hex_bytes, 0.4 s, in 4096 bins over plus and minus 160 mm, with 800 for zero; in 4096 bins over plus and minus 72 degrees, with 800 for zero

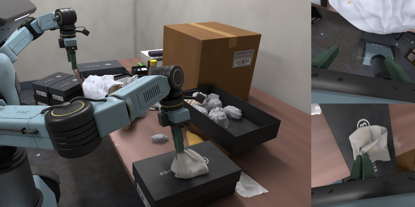R 80 459 613, 20 96 -21, 35 -27 -90, 5. L -383 385 1142, 0 100 0, 43 0 -90, 110. Camera 1268, 1 46 89, 100 -2 0

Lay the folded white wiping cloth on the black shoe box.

7E37398D17FE7EE80AD18800800800800800800000
